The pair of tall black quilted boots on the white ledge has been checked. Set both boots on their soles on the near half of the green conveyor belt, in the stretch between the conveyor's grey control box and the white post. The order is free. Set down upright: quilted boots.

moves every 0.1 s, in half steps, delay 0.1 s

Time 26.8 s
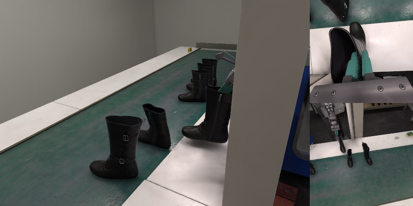C524 R560585456452583527543496590007e607544434

R441498418500472503500
R425498425500474503500
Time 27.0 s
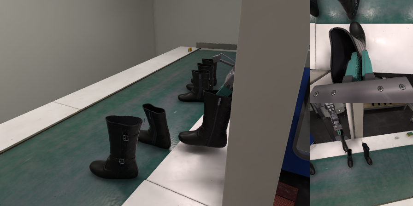C524 R554585446449583521532496595007e603544428

R410496441498478504500
R400496462500484506500
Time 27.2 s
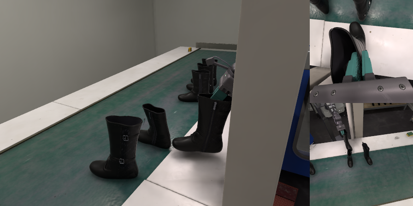C524 R545585439447583517525496597007e595544425

R396496482
R392498499500496503500
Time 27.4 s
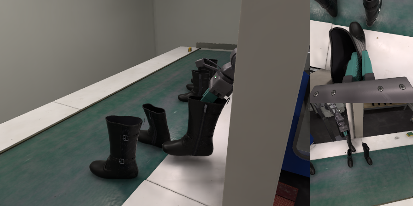C524 R534585437446583515521496598007e585544424

R393498511
R396496520498502504500
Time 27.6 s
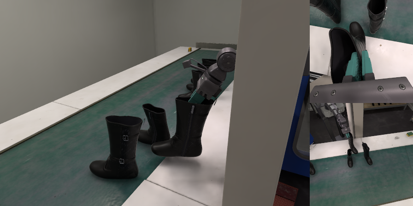C524 R526585437446583514521497598007e579544425

R396496526
R397496527500504503500
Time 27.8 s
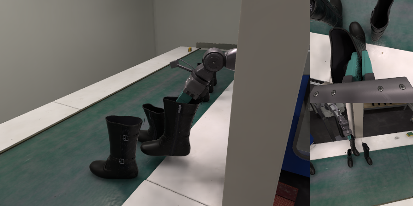C524 R515585440446583515522497598007e569544427

R397496530500504503500
R397496530
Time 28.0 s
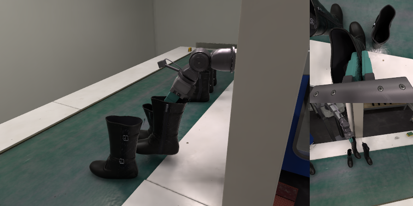C524 R505585443446583515523497597007e558544429

R396496528500504503500
R396496526
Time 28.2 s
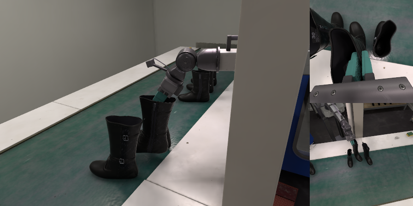C524 R494585446446583516524497597007e547544432

R396496523498502504500
R396496520
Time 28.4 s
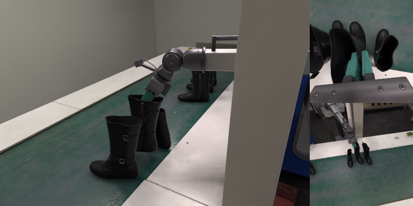C524 R483585448446583516525497597007e537544434

R402496514
R413496506
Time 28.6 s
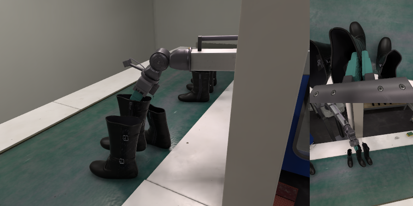C524 R470585450446582516525498597007e521544437

R429496503501500504500
R450496502
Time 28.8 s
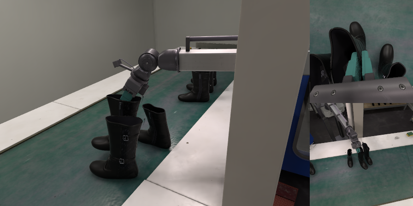C524 R464585451445582516525498597007e517544438

R470496500
hold
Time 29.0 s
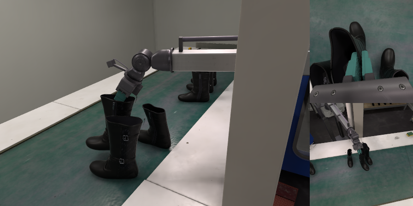C524 R458584451445582516525497597007e510544438

hold
hold
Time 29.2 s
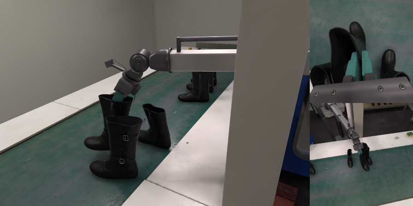C524 R458584451445582516525497597007e509544438

R501498501
hold
R500506500e501510499
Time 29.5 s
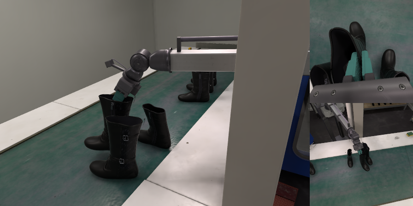C524 R458584451445582516525497597007e509544438

R501522499e501526499
R501536499e501540499
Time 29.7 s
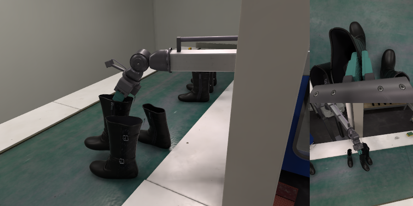C524 R458585451445582517525497597007e509546438

R500538500e500542500
R500528500e500532500
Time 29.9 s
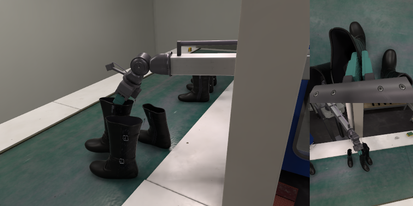C524 R458590451445582516525497597007e509551438

hold
hold
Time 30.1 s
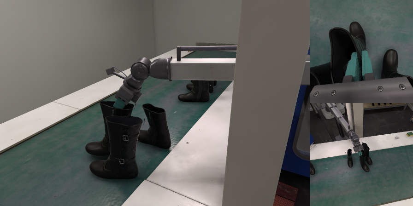C524 R458592451445582517525497597007e509552438

hold
hold
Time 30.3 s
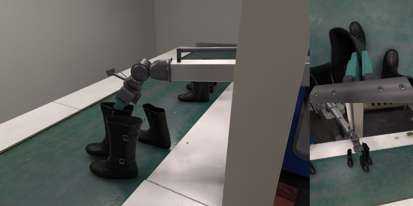C524 R458593451445582516525497597007e509553438

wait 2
R503498500
R503500500
R500502500
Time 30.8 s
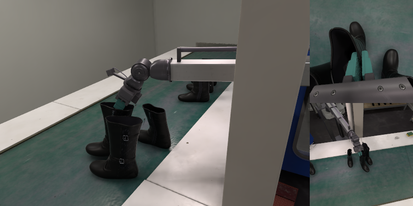C524 R458593451445582516525497597007e510553438

R500504500
R500506500
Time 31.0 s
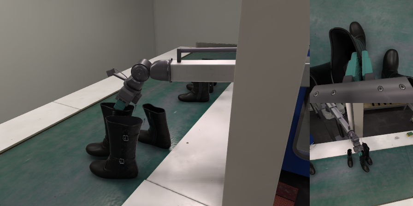C524 R458593451445582516525497597007e509553438

R501506499
R501506499
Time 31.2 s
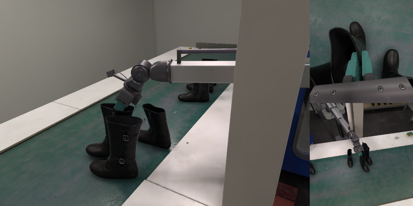C524 R458594451445582516525497597007e509554438

R501506499
R501506501
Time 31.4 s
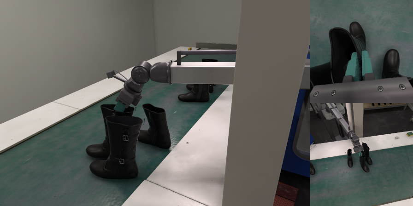C524 R458595451445582516525498597007e509555438

R500496500e501498499
Re499496499
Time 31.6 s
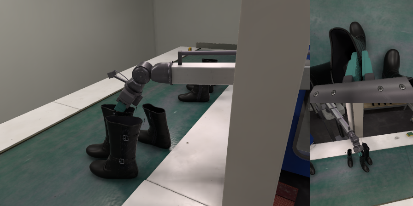C524 R458595451444581516525498597007e510556438

hold
hold
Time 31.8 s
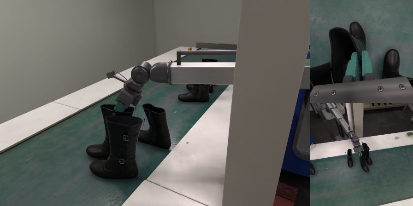C524 R458595451445582516525497597007e509555438

R503498500
hold
R500498500499500501500
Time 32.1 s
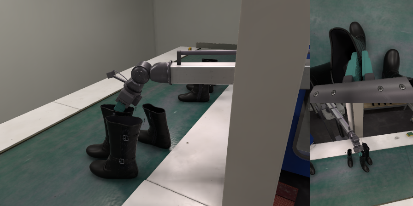C524 R458595451445582516525497597007e510555438

R497504500500500497535
R497504500500500497500
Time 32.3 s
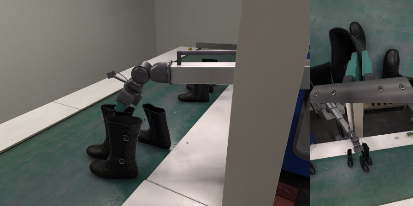C524 R458595451445582516525498597007e509555438

hold
hold
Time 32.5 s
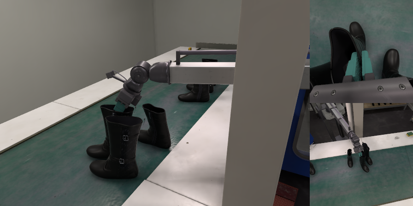C524 R458595451446583516525497597008e508555438

hold
hold
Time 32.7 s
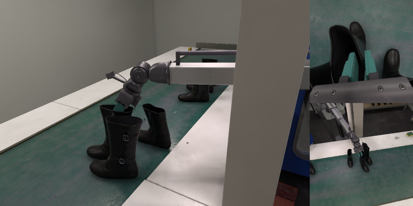C524 R458596451446583516525497597026e508555438

hold
hold
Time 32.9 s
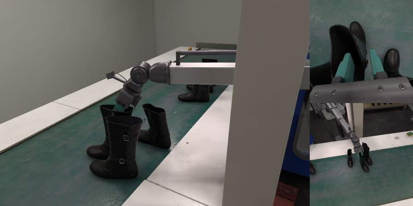C524 R458596451446583516525497597042e508555438

hold
hold
R500494500
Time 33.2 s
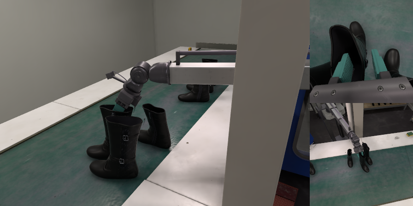C524 R458596451446583516525497597042e508555438

R500482500e500482500
R500464500e500466500
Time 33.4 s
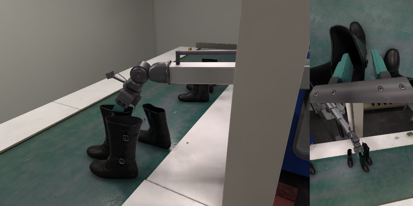C524 R458595451446583516525497597042e508555438

R500450500e503456500
R500444500e504452499
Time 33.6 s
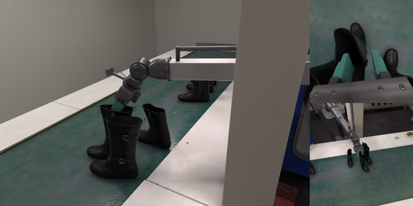C524 R458590451446583516525497597042e508549438

R500442500e504452499
R500448500e500454500
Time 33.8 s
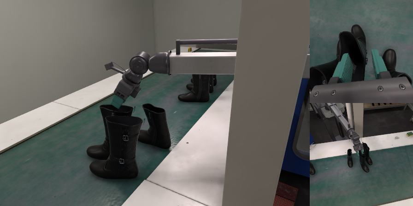C524 R458585451446582516525497597042e509547438

R500462500e496458501
R500480500e496478501
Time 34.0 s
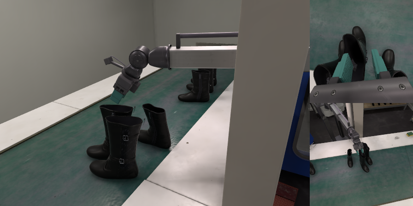C524 R458580451446583516525497597042e508540438

hold
hold
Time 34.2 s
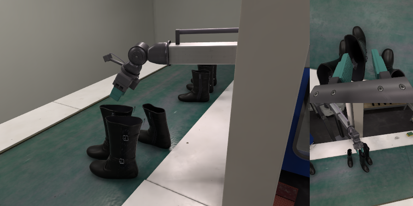C524 R458579451446583516525497597042e508539438

hold
hold
R527500502500502500540
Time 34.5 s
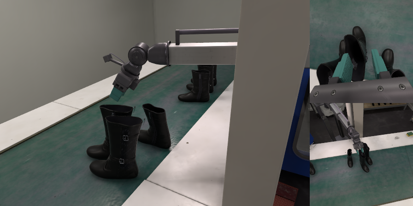C524 R458579451446583516525497597042e508539438

R555500504499506499540
R587500506497510500540
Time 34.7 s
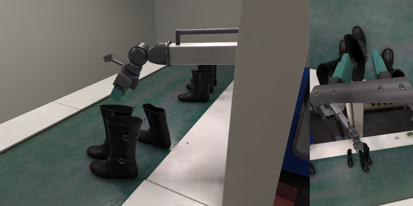C524 R459579451446583516525497597042e510539438

R606502508497512500540
R616502510497512500540
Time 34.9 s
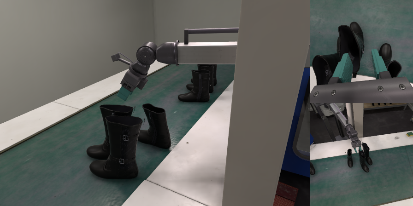C524 R468579451447583517529498596042e518539438

R614502509497512497540
R597502508497510497534
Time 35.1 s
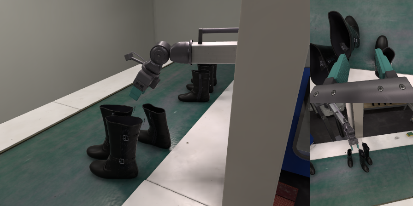C524 R483579453448583519534499594065e535539438

R575502507499508499500
R542502505
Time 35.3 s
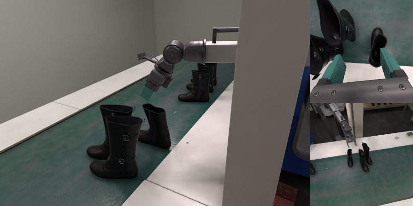C524 R490580453449584520536500593078e539539438

hold
hold
